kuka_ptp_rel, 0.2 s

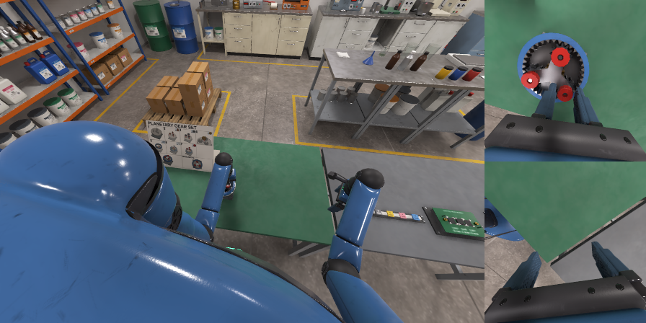R joints -4 21 94 3 -111 97, 561 -170 210, 6 6 -100, 100 -2 6, 94. L joints 19 -1 106 0 -104 -162, 407 328 111, 0 0 -100, 60 -80 0, 34. Torso joints 811. Base. Camera 92 38 908, 50 31 -81, 53 -85 0

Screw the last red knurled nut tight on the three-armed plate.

R: PTP_REL {A1 0.02, A2 -0.03, A3 0.09, A4 0.01, A5 -0.05, A6 -0.01}
L: PTP_REL {A1 -0.07, A2 -0.16, A3 0.19, A4 -0.03, A5 0.10, A6 6.70}
